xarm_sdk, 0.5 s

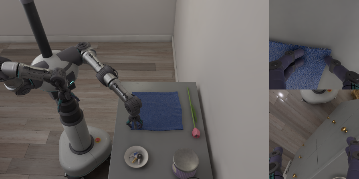R 268 -74 181, 0 0 -100, 0 100 0, 83, tips 0 -50 96, 8 49 97, -8 49 97. L 476 141 13, -2 2 -100, -66 -76 -1, 28, tips 0 20 96, 8 -19 97, -8 -19 97. Camera 1026 -302 1009, -54 44 -72, 67 74 -4
right.set_servo_cartesian([268.0, -74.2, 181.0, 180.0, 0.0, -179.9])
right.set_gripper_position(850)
right.move_thumb(0.0, -49.8, 96.1)
right.move_index(7.6, 49.0, 96.9)
right.move_middle(-7.6, 49.0, 96.9)
left.set_servo_cartesian([476.3, 141.4, 13.2, -179.7, 1.8, -40.9])
left.set_gripper_position(283)
left.move_thumb(0.0, 19.8, 96.1)
left.move_index(7.6, -19.4, 96.5)
left.move_middle(-7.6, -19.1, 97.0)

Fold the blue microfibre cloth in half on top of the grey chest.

right.set_servo_cartesian([268.1, -74.2, 180.9, 180.0, 0.1, -179.9])
left.set_servo_cartesian([475.9, 142.1, 11.9, -179.6, 1.8, -41.0])
left.set_gripper_position(149)
left.move_thumb(0.0, 12.3, 96.1)
left.move_index(7.6, -14.4, 96.5)
left.move_middle(-7.6, -11.0, 97.0)
